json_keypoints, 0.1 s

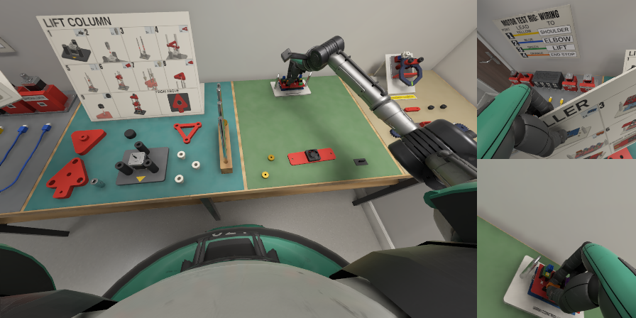R 679 -276 907, 16 4 -99, 99 -5 16, 0, tips 15 39 124, 16 53 126, 6 45 63, -10 43 56, -22 42 51. L 344 626 1323, 7 -27 -96, -79 -60 11, 0, tips 15 -35 124, 20 -48 125, 4 -48 123, -13 -48 123, -28 -49 109. Base. Head -6 56. Camera 108 -7 1314, 49 -6 -87, -10 -99 1
{"right": {"points": [659.7, -280.7, 1025.6, 669.2, -275.5, 905.7, 688.9, -276.6, 908.9], "thumb": [15.1, 39.2, 123.7], "index": [16.4, 52.8, 125.6], "middle": [6.5, 45.0, 62.7], "ring": [-10.3, 43.1, 56.1], "little": [-21.9, 41.8, 51.1]}, "left": {"points": [334.8, 658.4, 1438.0, 335.6, 619.9, 1323.9, 351.5, 631.8, 1321.8], "thumb": [14.9, -35.4, 124.1], "index": [20.3, -47.8, 124.7], "middle": [3.8, -48.1, 123.3], "ring": [-12.8, -48.1, 122.7], "little": [-27.5, -49.2, 109.3]}, "base": [0.0, 0.0, 0.000], "head": [-0.101, 0.971]}

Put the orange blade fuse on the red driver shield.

{"right": {"points": [659.5, -281.8, 1019.3, 669.3, -276.4, 899.4, 689.0, -277.4, 902.6], "thumb": [18.8, 60.2, 115.1], "index": [21.1, 30.6, 115.4], "middle": [6.5, 45.0, 62.5], "ring": [-10.7, 42.7, 55.7], "little": [-21.2, 40.9, 51.7]}, "left": {"points": [334.8, 657.9, 1439.0, 335.5, 619.3, 1324.9, 351.8, 631.5, 1322.7], "thumb": [16.3, -56.7, 116.0], "index": [19.2, -31.3, 116.6], "middle": [4.7, -42.2, 119.7], "ring": [-12.2, -46.3, 121.9], "little": [-27.5, -49.8, 109.2]}, "base": [0.0, -0.1, 0.000]}
